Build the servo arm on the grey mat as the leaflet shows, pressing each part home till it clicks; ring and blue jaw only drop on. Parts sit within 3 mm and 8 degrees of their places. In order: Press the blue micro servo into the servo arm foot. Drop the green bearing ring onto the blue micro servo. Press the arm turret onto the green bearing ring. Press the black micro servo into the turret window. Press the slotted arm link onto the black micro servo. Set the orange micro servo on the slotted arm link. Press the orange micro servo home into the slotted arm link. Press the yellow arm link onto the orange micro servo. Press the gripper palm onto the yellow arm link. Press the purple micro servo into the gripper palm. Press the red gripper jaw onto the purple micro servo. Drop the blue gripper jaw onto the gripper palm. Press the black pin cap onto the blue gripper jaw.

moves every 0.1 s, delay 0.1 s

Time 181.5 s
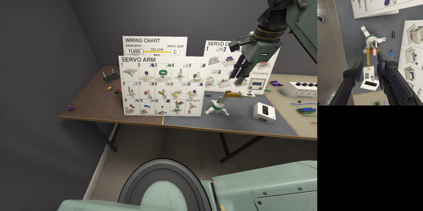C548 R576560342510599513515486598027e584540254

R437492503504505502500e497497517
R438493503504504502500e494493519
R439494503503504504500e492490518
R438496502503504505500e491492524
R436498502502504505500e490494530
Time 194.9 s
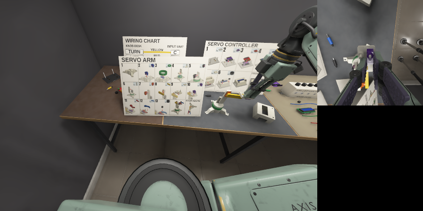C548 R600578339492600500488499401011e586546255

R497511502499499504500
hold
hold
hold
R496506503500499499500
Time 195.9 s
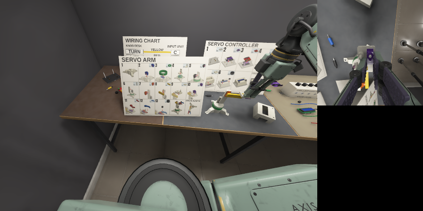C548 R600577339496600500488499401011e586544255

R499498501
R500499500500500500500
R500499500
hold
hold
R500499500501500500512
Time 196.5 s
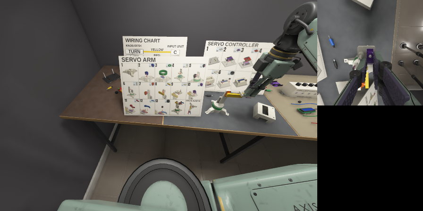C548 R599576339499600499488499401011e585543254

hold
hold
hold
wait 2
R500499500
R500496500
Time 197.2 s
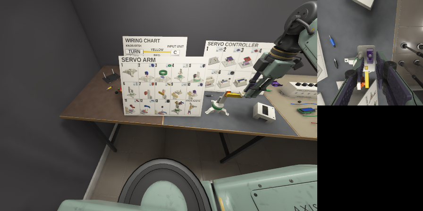C548 R599576339499600500488500401023e585543254

R500490500501500499500
R500482500502500498500e498496500
R500476500504500496500e499499499
R500473501506500493500e499498496
R501476501506500493540e499497495
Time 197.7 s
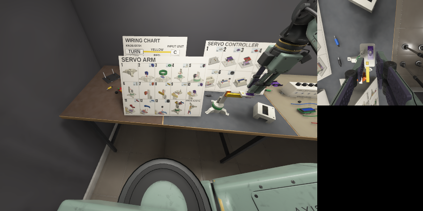C548 R599568339502600503489504401023e584541254

R500481501505500495540e499498496
R500489500503500497540e500500498
R500496500501500498540
hold
hold
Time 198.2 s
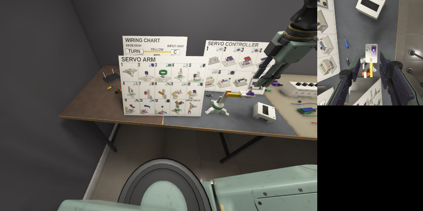C548 R600560339511599511489512401042e584540252

hold
R500500500
hold
hold
Re502504502
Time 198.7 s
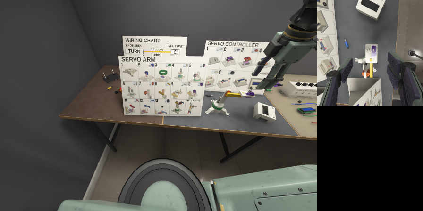C548 R600560339511599511489512401066e584540252

Re506514507
Re507518510
hold
hold
Re501503502
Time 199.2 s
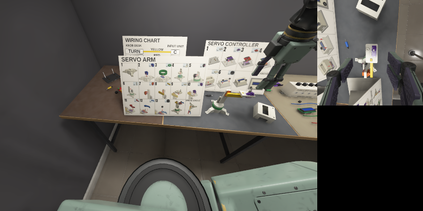C548 R600560339511599511489512401066e586546255

hold
hold
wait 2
B501497500
B502494500
B504490500
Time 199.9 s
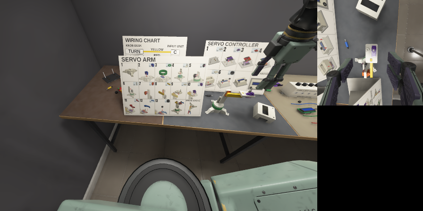C548 R600560339511599511489512401066e587546255

B505486500
B506482500
B508479500
B509477500
B510473500
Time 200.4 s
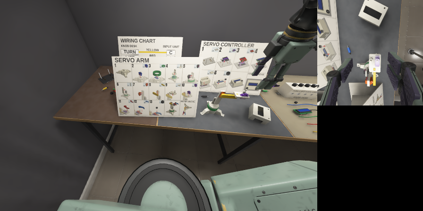C548 R600560339511599511489512401066e588546256

B511470500
R501500500 B512467499
B513465499
B514462500
B514460500
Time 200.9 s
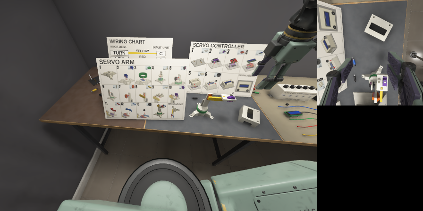C548 R600560339511599511489512401066e587546255

B514459500
B515458500
B516457500
B516457499
B517455499
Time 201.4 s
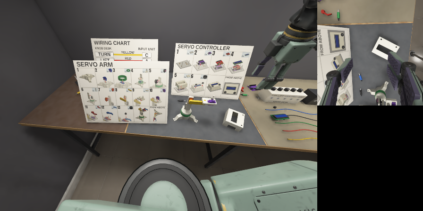C548 R600560339511599511489512401066e586546255

B517455500
B517455500
B516456500
B516456500
B516456500
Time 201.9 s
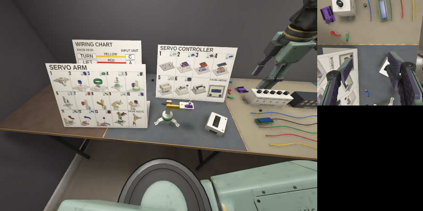C548 R600560339511599511489512401066e586546255

B515458499
B514460499
B514462500
B514464500
B513466500
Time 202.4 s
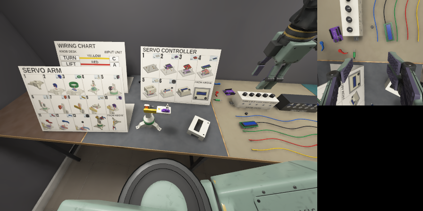C548 R600560339511599511489512401066e586546256

B511469500
B510472500
B509475499
B508478499
B507481500
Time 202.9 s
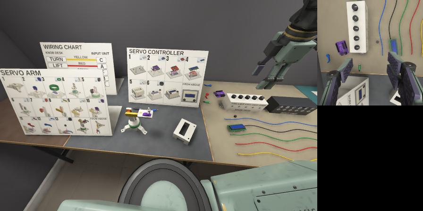C548 R600560339511599511489512401066e586546255

B506484500
B504488500
B503492500
hold
hold
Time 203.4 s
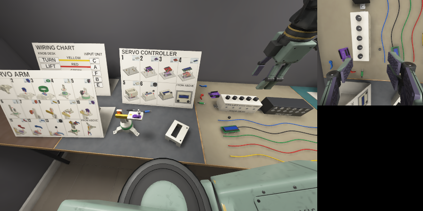C548 R600560339511599511489512401066e586546255

hold
hold
hold
R497504504499500501500
R493509508498501503500e498496506
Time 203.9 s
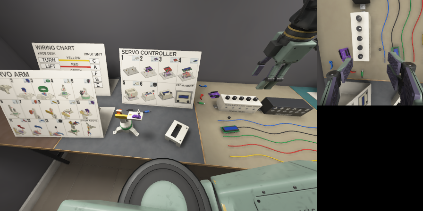C548 R600560339511599511489512401066e586546255

R487518516496501505500e495490511
R482525522494501506500e493488518
R477530529494502506500e495498527
R475534532495503506500
R473538534497503504500
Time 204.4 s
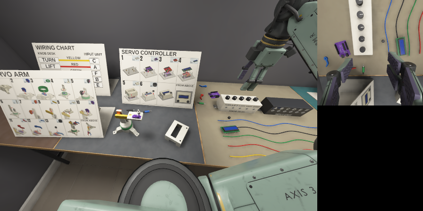C548 R592571349503600502486503401066e584543264

R474537534
R474536534501502499500
R474536534501503499500
R477535530
R481533525501502500500
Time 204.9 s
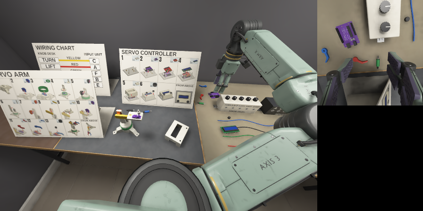C548 R578591367500600499481499402066e582551280

R488528516
R493522509
R497515504
R499509501
hold
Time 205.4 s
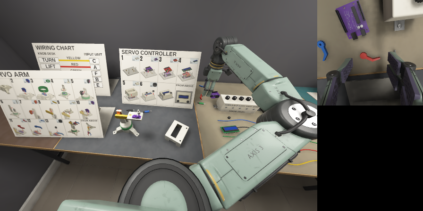C548 R571605375500600500480500402066e581558286

hold
hold
R501504500500502500500
R501509500500504500500
R501513499500504500500
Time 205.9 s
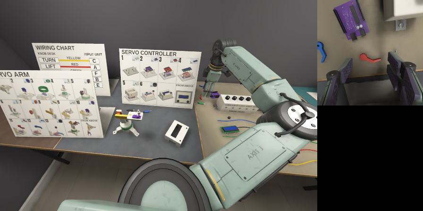C548 R572607375500600500478500403066e582558286

R501514499
R500514500500501500500
R500512501
R500510500
R500507500
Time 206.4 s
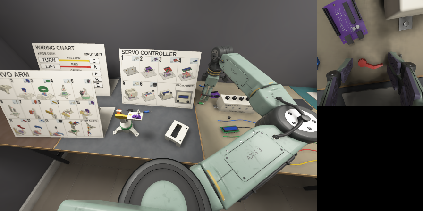C548 R572614375500600500475500403066e583562286

R500505500
R500503500
hold
hold
R499500500500500500460
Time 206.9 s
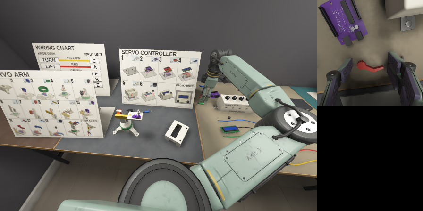C548 R572616375500600500475500403066e583563286

R499500500500500500460
R500500500500500500460
R500500500500500500460
R500500500500500500460
R500500500500500500490
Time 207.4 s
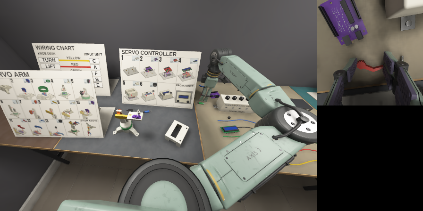C548 R572616375500600500475500403050e583563286

R500500500500500500490
R500500500500500500490
hold
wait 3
R500497500
R500493500
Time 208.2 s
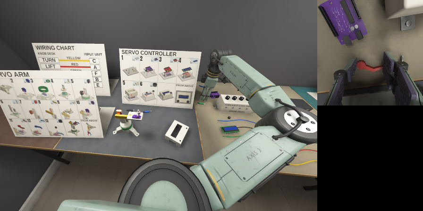C548 R572616375500600500475500403050e583563286

R500486500
R500478500500498500500
R500466500500494500500
R500457500499491500500
R500447500499486500500
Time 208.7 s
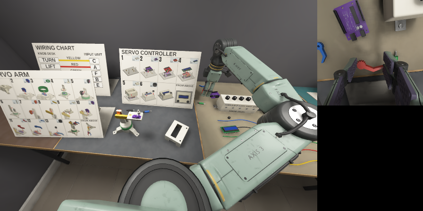C548 R572603375500600500480500402050e582558286

R500442500499482500500
R500440500500480500500
R498441499501480499500e486477508
R492448494505480496500
R484459488508480494500
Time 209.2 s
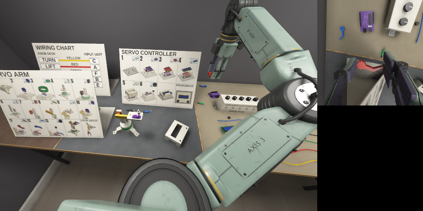C548 R571572375501600501514501401050e575544290

R473474478507480494500
R462487471503480496500
R455495466500480498500
R452499463498480500500
R451501461498480500500
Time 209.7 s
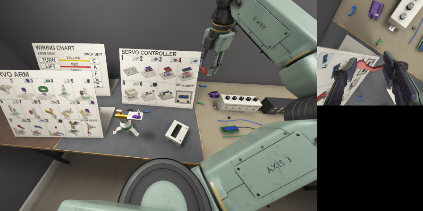C548 R553562361507599512550507414050e578538277

R449501460498479500500
R449500461497479500500
R450501462497480500500e501503502
R449501462498480500500
R450501462498480501500
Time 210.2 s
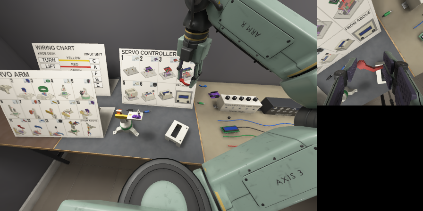C548 R526562340505599512579503439050e579538272

R449500461498480501500
R449500461498479501500
R450500462498480501500
R451502463498480502500
R456505467496482502500
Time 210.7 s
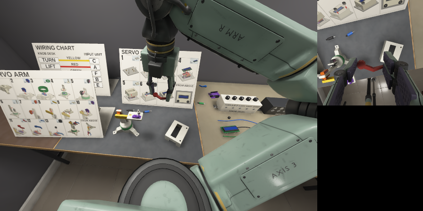C548 R499562319501599511596502472050e576535277

R465509473495486501500
R478513483494492501500e491501518
R488515490493495500500
R495513496494498500500
R498509499
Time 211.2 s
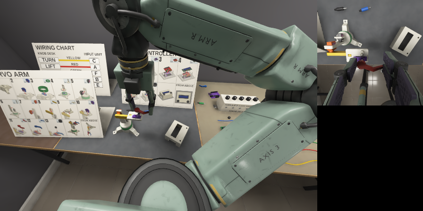C548 R486568309499600502600501491050e570533287

R500504500499500500500
hold
hold
hold
R500502500
R500504500
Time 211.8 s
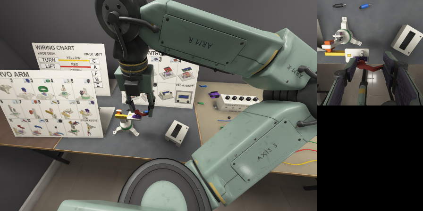C548 R486569309499600500600501491050e570534288

R500506500
R500506500
R500505500
R500504499
R500503499
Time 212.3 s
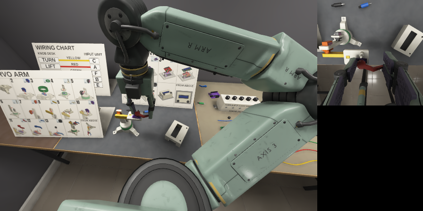C548 R486572309499600500600501491050e571535288

R500503500
R500504501
R500504500
hold
hold
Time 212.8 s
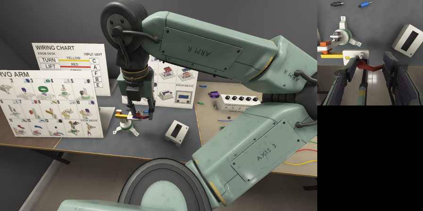C548 R486574309499600500600501491050e571536288

hold
R500504501499501501500
R500507501499501503500
R500509501499500504500
R499509501500500503500
R499510501500500503500
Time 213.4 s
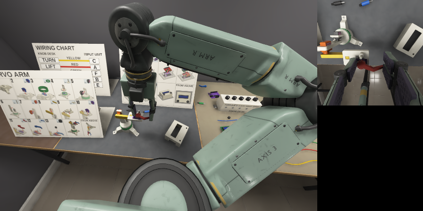C548 R486575309495600499599505490050e573539287

R498510501500500503500
R498511502500500503500
R497511502501500503500
R496510502501501503500
R496508502
